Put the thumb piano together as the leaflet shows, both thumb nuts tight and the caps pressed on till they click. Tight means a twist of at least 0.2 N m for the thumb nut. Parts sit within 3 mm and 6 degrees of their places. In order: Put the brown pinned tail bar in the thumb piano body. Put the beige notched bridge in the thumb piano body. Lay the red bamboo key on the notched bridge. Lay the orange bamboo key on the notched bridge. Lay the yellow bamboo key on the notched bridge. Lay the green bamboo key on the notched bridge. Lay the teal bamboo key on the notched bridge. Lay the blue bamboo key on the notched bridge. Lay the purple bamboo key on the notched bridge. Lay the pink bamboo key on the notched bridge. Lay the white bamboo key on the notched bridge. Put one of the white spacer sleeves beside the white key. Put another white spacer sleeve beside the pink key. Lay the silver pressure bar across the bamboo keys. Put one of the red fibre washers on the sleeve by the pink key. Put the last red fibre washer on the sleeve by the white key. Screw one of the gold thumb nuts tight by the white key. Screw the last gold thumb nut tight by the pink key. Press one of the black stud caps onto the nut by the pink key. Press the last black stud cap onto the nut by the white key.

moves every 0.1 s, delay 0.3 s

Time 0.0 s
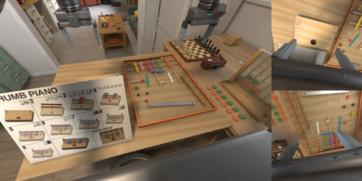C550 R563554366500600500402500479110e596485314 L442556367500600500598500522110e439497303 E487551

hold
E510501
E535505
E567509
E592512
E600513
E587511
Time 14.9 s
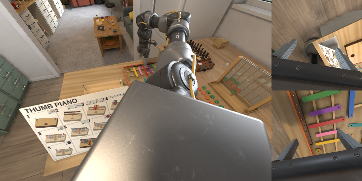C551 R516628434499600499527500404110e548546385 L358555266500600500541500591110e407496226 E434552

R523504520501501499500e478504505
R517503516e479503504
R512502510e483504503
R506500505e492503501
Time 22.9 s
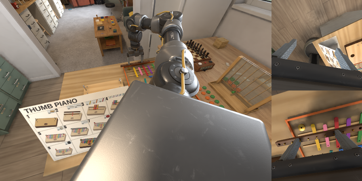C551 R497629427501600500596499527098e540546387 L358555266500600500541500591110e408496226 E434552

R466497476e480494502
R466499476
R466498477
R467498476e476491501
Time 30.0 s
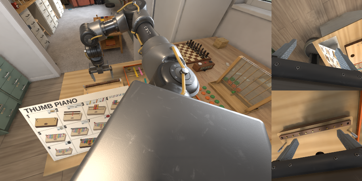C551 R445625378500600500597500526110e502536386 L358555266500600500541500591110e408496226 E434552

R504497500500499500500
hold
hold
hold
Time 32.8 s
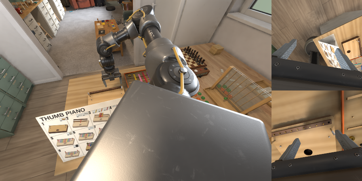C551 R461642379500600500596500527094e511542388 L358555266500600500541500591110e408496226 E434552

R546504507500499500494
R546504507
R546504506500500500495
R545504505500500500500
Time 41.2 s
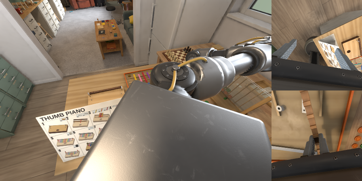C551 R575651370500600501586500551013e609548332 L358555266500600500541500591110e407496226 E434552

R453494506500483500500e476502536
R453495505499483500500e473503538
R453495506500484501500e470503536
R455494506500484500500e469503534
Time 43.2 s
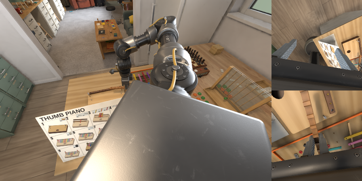C551 R481642371500600500491500600013e534551388 L358555266500600500541500591110e407496226 E434552

R455507489500495500500
R459508490
R465508491e463502493
R475507493
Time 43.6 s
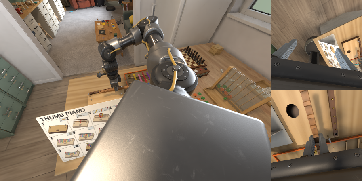C551 R462643367500600500476500597013e513552389 L358555266500600500541500591110e407497226 E434552

R483504495501500501500
R492502497
hold
hold
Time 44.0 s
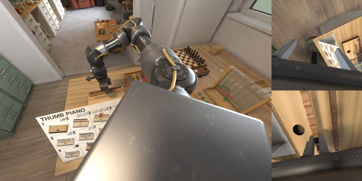C551 R447646363500600500474500597013e498553386 L358555266500600500541500591110e407497226 E434552

hold
R500503500
R499507500
R499511501
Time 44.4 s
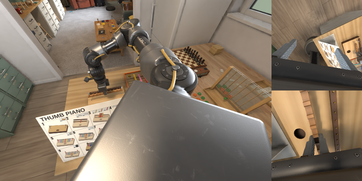C551 R445647363499600501474499597013e496553385 L358555266500600500541500591110e407496226 E434552

R499514501499500500500
R499514501
R499512501
R499508501500499500500
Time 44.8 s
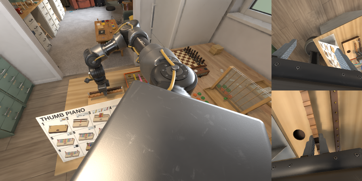C551 R445649363500600501474499597013e495555385 L358555266500600500541500591110e407496226 E434552

R499506499
R500503499
hold
hold
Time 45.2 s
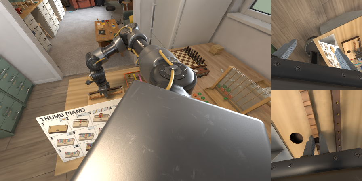C551 R445655363500600499473500596013e494558384 L358555266500600500541500591110e407496226 E434552

hold
R500500500500501500500
R499501500
R499502500
R500503500
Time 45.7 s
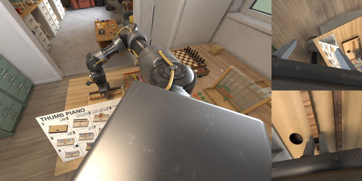C551 R444655363500600499473500596013e494558384 L358555266500600500541500591110e407496226 E434552

R500503500
R500503499
R500503499
R501503500
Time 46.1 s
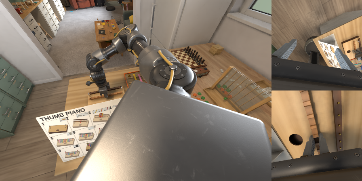C551 R444656363500600500474500597013e494559384 L358555266500600500541500591110e407496226 E434552

R500502500
R500501500
hold
hold
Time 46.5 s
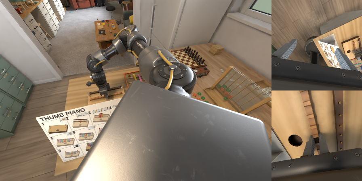C551 R444657363500600499474500597013e494560384 L358555266500600500541500591110e407497226 E434552

hold
R500501499
hold
R500501500
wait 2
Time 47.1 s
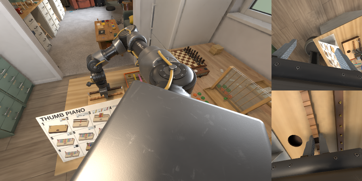C551 R444658363500600499474500597013e494560384 L358555266500600500541500591110e407496226 E434552

hold
R500500500500500500517
hold
hold
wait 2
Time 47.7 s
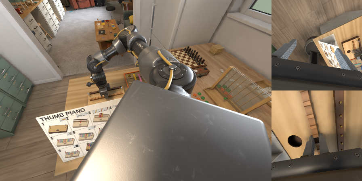C551 R444659363500600499474500597013e494560384 L358555266500600500541500591110e407496226 E434552

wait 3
R500492500
R500485500501501500500
R503478503501505500500
R507476506500509499500
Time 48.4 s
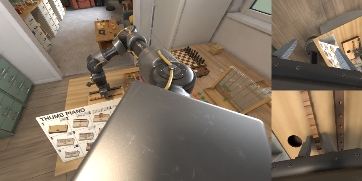C551 R444659363500600499474501597030e494560384 L358555266500600500541500591110e407496226 E434552

R510477510500512500500
R513481513500514500500
R514485513500515500500
R511488511500514500500
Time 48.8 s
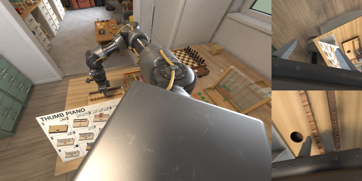C551 R446650365500600500481500598030e496556385 L358555266500600500541500591110e407497226 E434552

R508491509500511499500
R505493506500507499500
R503496503
R501499501500501500500
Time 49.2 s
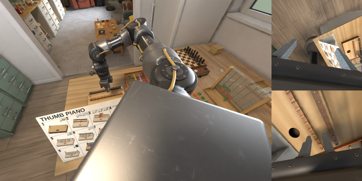C551 R451644370500600500501500600030e504553387 L358555266500600500541500591110e407497226 E434552

R500500500
hold
R501500500500501500500
R503500502500504500500
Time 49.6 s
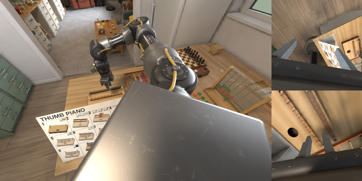C551 R452642372500600500508500600030e506552388 L358555266500600500541500591110e407497226 E434552

R505500504500508500500
R507500506500514500500
R509500507500517500500
R510501508500519500500
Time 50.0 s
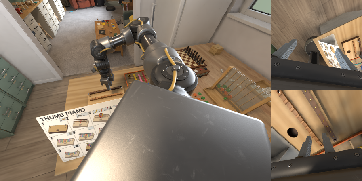C551 R453642372500600500512500599030e506552388 L358555266500600500541500591110e407496226 E434552

R510501507500519500500
R510501507501519500500e510498501
R510500507501519500500e509497501
R509500508500519500500
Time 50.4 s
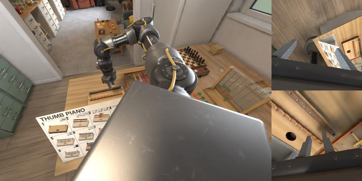C551 R456642375500600500536500593030e510552388 L358555266500600500541500591110e407496226 E434552

R510501508500519500500
R509500508500518500500
R509500508500518500500
R509500508500519500500
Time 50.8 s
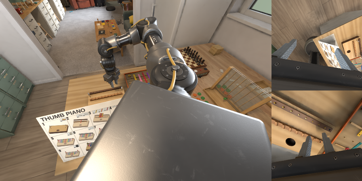C551 R461643379500600500560500580030e515552389 L358556266500600500541500591110e407497226 E434552

R509500507500519500500
R510500508500519500500
R510500509500519500500
R510500508500519500500
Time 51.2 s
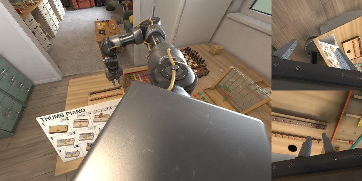C551 R464643381500600500577500563030e519553389 L358556266500600500541500591110e407497226 E434552

R509500507500519500500
R509500508500519500500
R509501508501519500500
R510501508501519500500
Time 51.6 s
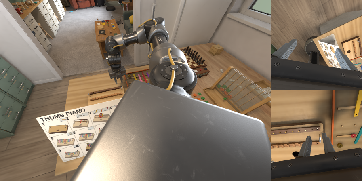C551 R468643385500600500593500536030e524553389 L358556266500600500541500591110e407497226 E434552

R509500508500518500500
R509500508500518500500
R510501508500519500500
R510501507500519500500
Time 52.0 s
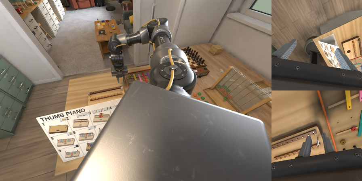C551 R472644389500600500600500509030e528553389 L358556266500600500541500591110e407497226 E434552

R509500507500519500500
R510500507500519500500
R511501507500519500500
R510502507500519500500
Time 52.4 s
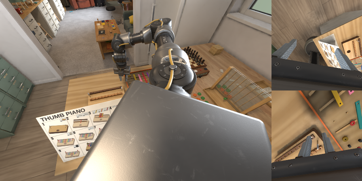C551 R476644392500600500598500482030e532553388 L358556266500600500541500591110e407497226 E434552

R510501507500518500500
R510501507500518500500
R511501507500519500500
R511502507500519500500
